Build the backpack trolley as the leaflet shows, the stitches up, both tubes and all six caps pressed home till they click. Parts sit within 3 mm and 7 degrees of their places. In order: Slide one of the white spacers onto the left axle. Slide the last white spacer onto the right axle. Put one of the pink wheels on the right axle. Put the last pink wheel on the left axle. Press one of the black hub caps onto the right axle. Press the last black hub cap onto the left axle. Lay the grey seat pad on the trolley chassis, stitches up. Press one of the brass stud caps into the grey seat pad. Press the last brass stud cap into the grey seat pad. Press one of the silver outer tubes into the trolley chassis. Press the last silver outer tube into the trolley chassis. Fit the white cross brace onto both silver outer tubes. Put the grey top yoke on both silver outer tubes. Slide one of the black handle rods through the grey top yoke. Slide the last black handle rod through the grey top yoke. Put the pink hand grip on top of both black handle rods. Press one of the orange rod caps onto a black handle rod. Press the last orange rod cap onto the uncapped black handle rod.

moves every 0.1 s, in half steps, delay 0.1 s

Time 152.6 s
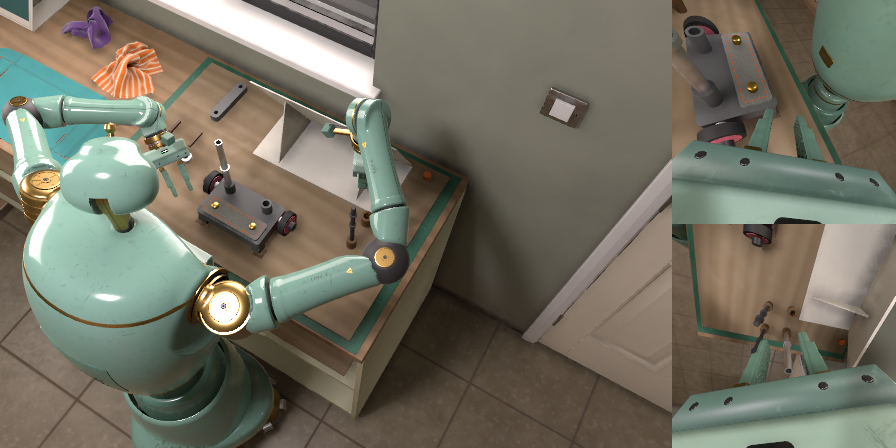C561 R524798442499600500514500599041e526764373 L404837459536565434412501453030e312793486

R580508475500512500500
R556504484500508500500
R535502490
R515500496499502497500
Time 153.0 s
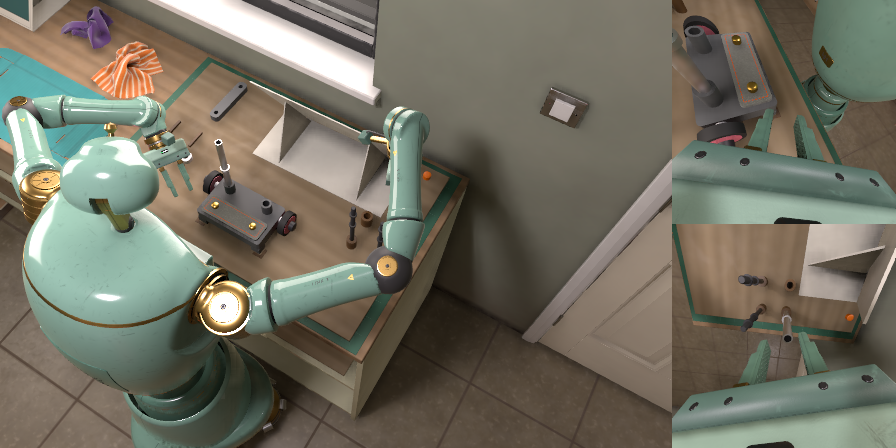C561 R538800438498600500520500598041e527764370 L404837459536565434412501453030e312793486

hold
hold
R499510502501500498500
R501524503
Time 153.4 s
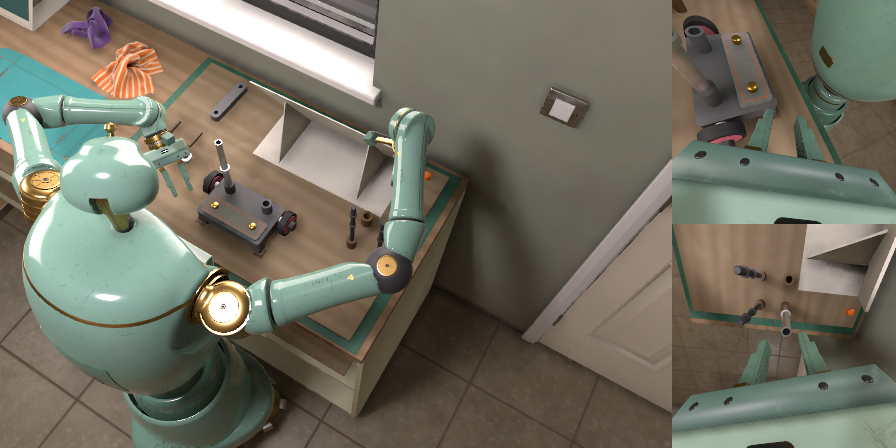C561 R540800438499600500521500598041e527764370 L404837459536565434412501453030e312793486

R501540503501500498500
R501546503e505534498
R499544502
R500538500
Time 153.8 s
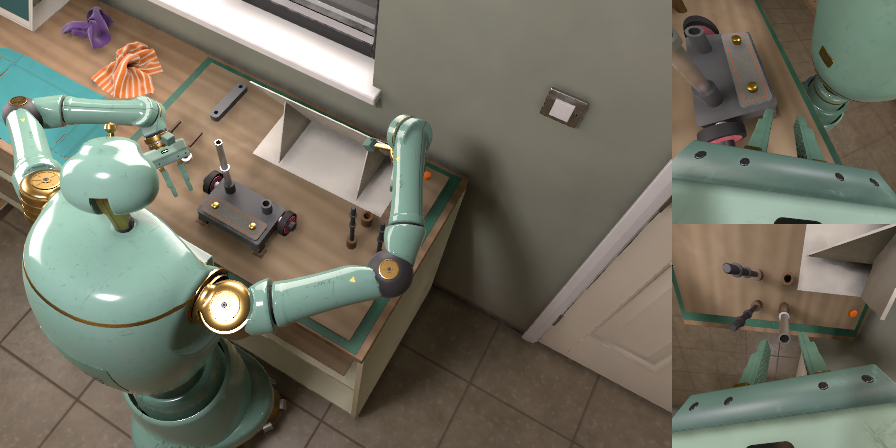C561 R540809439500600500521500598041e528770369 L404837459536565434412501453030e312793486

R498532499
R499530497
R501526498
R501518498
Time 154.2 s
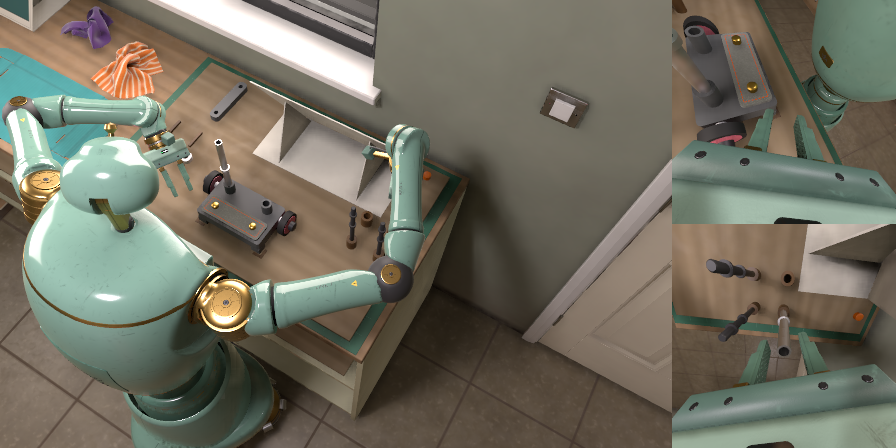C561 R540816439500600500521500598041e528774369 L404837459536565434412501453030e312793486

R500508500
R498502499
hold
R498498499500500500460
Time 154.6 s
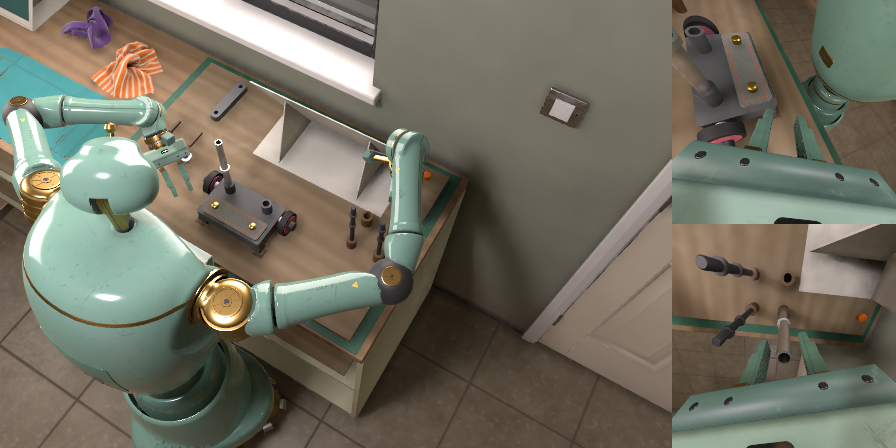C561 R541817439500600500521500598041e528774369 L404837459536565434412501453030e312793486

hold
R500500500
hold
R500498500
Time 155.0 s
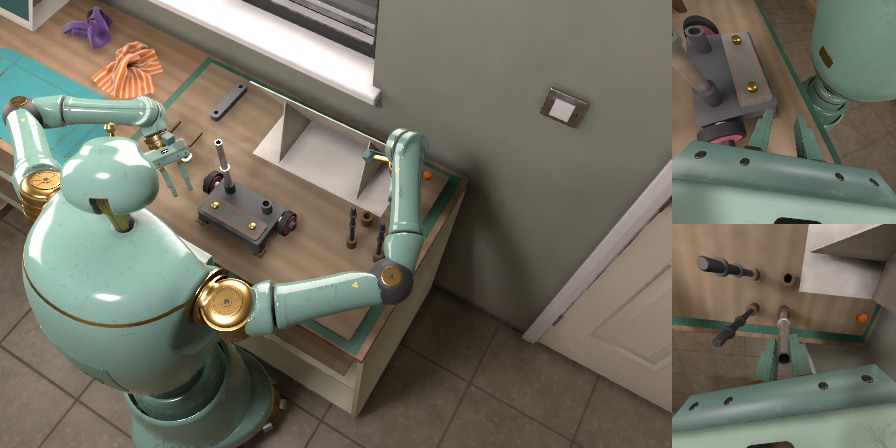C561 R540817439500600500521500598017e528774369 L404837459536565434412501453030e312793486

R501490498
R501478498
R499462497
R500452500
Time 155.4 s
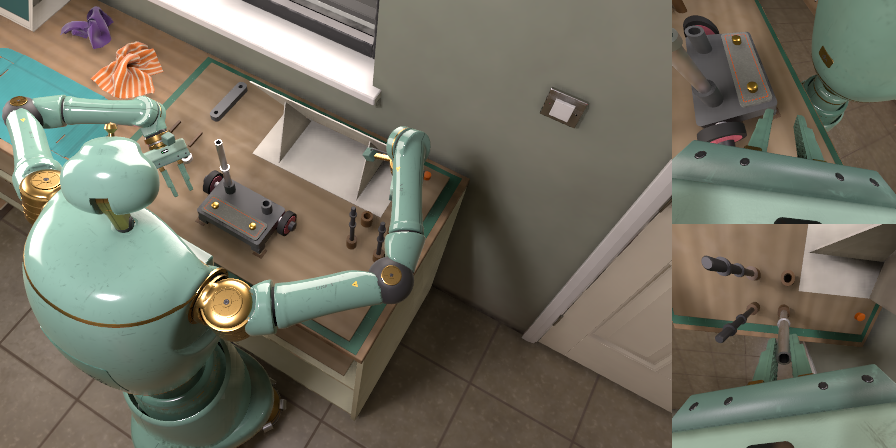C561 R541813439500600500521500598017e528772369 L404837459536565434412501453030e312793486

R500448500
R500452500
R500468500
hold
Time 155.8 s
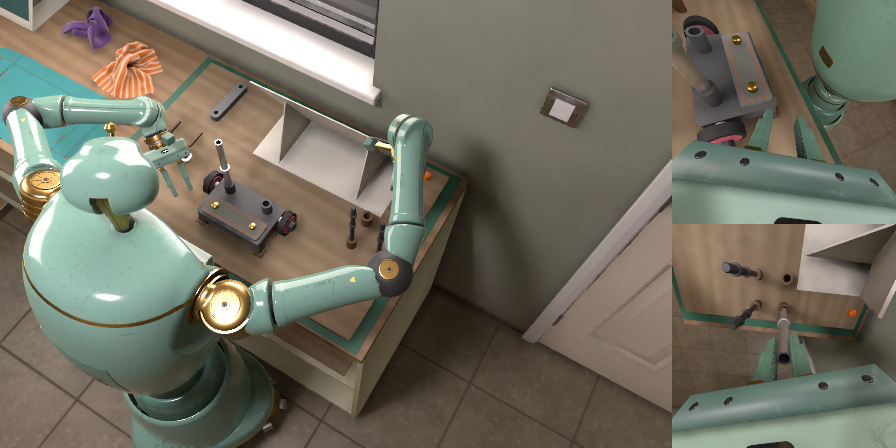C561 R541805439500600500521500598017e528768370 L404837459536565434412501453030e312793486

hold
hold
R479496502501496498500
R455492506500492500500
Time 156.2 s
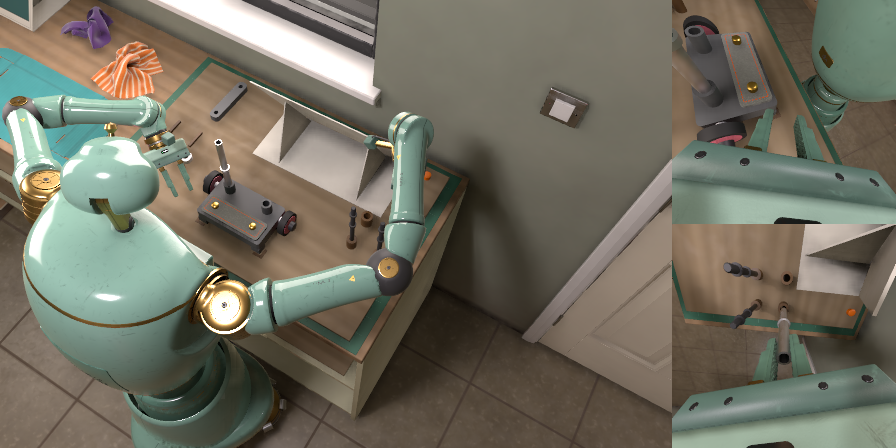C561 R540804439500600500520500598017e527767370 L404837459536565434412501453030e312793486

R424486511500488500500
R403484515500484500500
R395484513500480500500
R392482514499480502500
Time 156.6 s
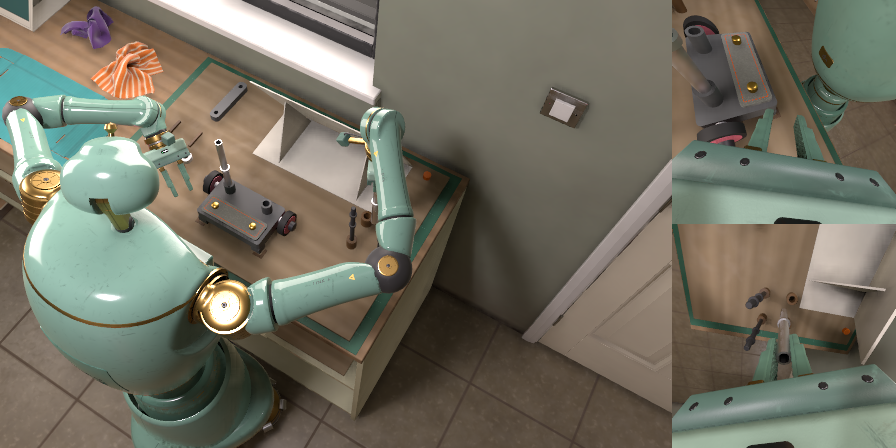C561 R522801442501600501509499600017e527766373 L404837459536565434412501453030e312793486

R392480514499480502500
R392478514499482502500
R391478512499482502500
R390478513499480502500
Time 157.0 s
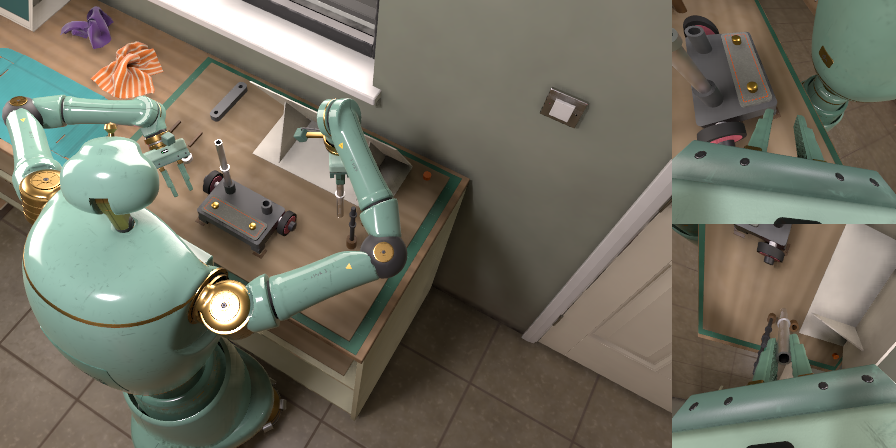C561 R499797445501600500496500600017e524764381 L404837459536565434412501453030e312793486

R390480513499480502500
R388482514499480502500
R390484513500482500500
R392482514502482501500e460498568
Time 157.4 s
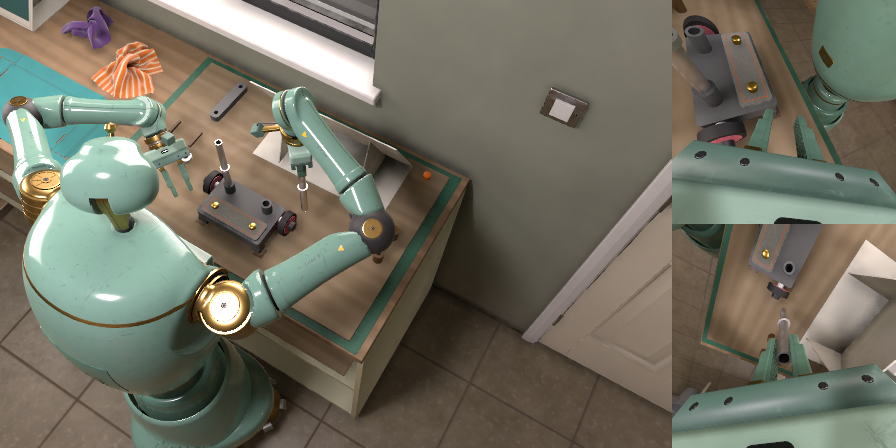C561 R477794448501600500482501598017e517761394 L404837459536565434412501453030e312793486

R399484513501482503500
R409488511499482502500
R433498507499488502500
R461508504
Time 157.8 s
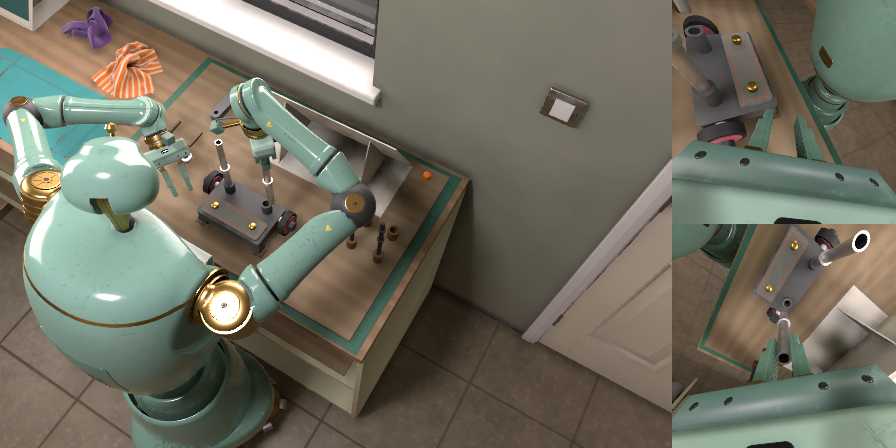C561 R458792450500600500471500596017e509760405 L404837459536565434412501453030e312793486

R486512502502498501500
R497510501
hold
hold
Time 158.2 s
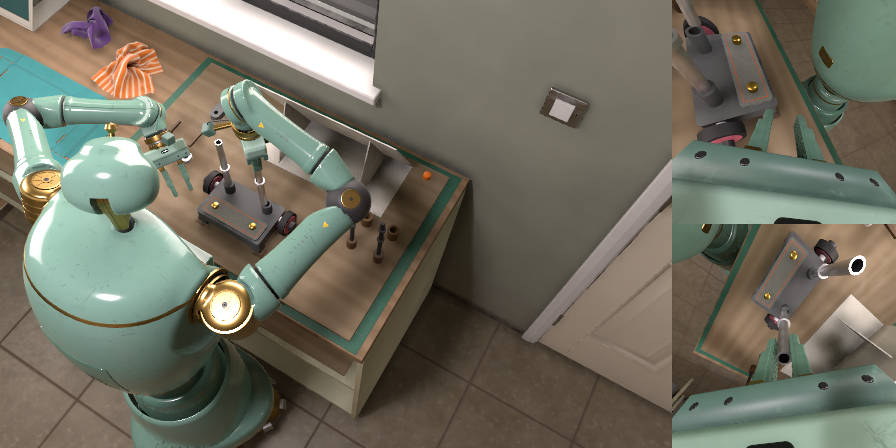C561 R456794450500600500470500595017e508762407 L404837459536565434412501453030e312793486

hold
R506506507497500501500
R509514513
R506518511497500501500
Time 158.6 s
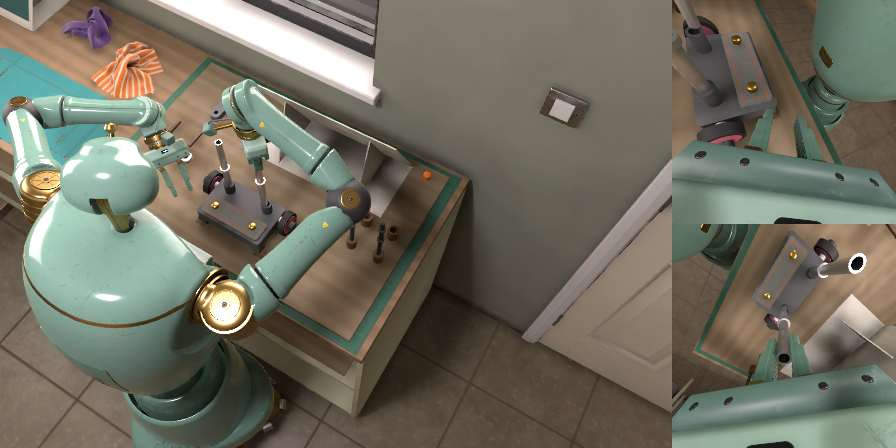C561 R457795452500600499470501595017e508763407 L404837459536565434412501453030e312793486

R502516505
R500512500
R498508499
R498504499
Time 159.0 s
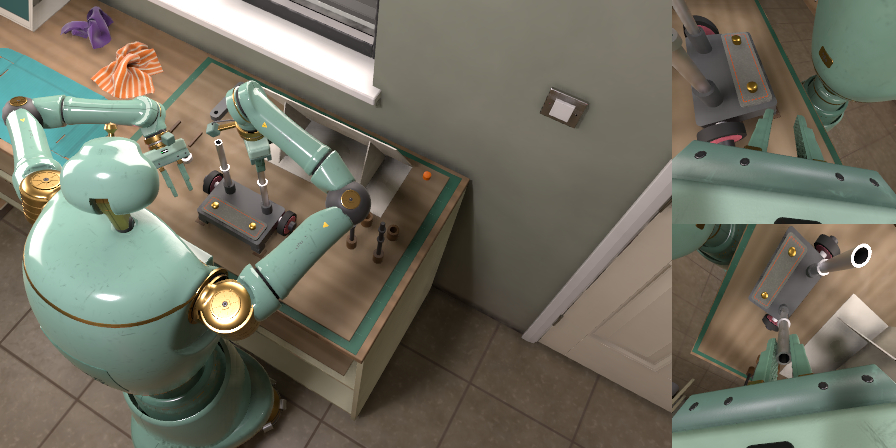C561 R458798452499600498470501595017e508764407 L404837459536565434412501453030e312793486

hold
hold
hold
R499508497
R499516497
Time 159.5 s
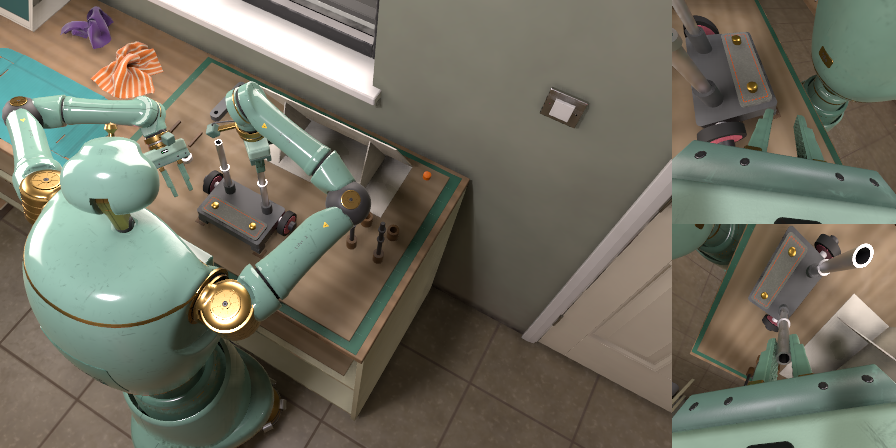C561 R457799452500600499470501595017e508765407 L404837459536565434412501453030e312793486

R500526500
R500528500499500502500
R498524499
R499516497
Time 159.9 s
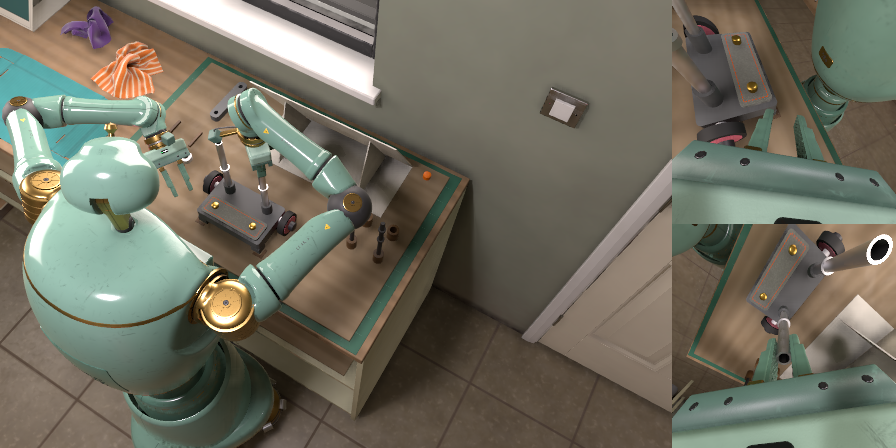C561 R457805452499600498470501595017e509769407 L404837459536565434412501453030e312793486

R499512497
R498512499
R498514499
hold
